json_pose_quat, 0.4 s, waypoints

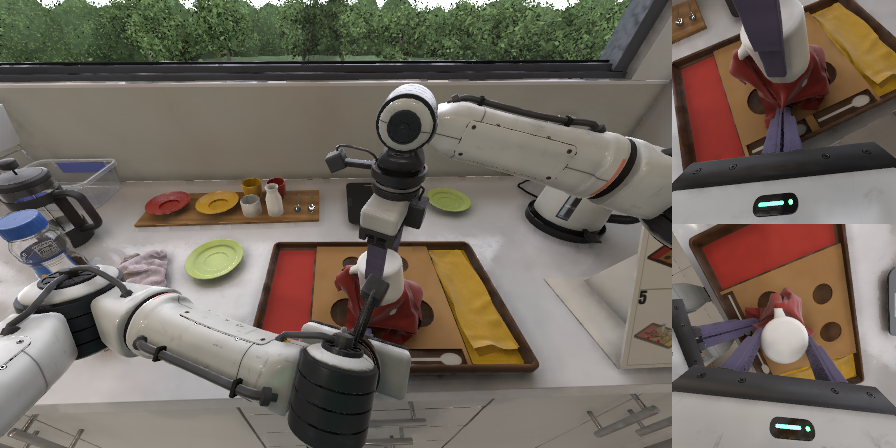R 455 -100 115, 0 0 -100, 86 -51 -1, 76. L 384 -64 32, 59 -22 -78, -35 -94 0, 2. Base. Head -3 39. Camera 155 -5 467, 78 -4 -63, -5 -100 0
{"right": {"position": [0.455, -0.100, 0.115], "rotation": [0.002, -0.869, -0.495, 0.001], "gripper": 0.076}, "left": {"position": [0.384, -0.064, 0.032], "rotation": [0.059, 0.928, -0.168, 0.326], "gripper": 0.002}, "base": [0.000, 0.000, 0.000], "head": [-0.053, 0.680]}

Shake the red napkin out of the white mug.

{"right": {"position": [0.454, -0.101, 0.114], "rotation": [0.001, -0.869, -0.495, 0.003], "gripper": 0.067}, "left": {"gripper": 0.000}}
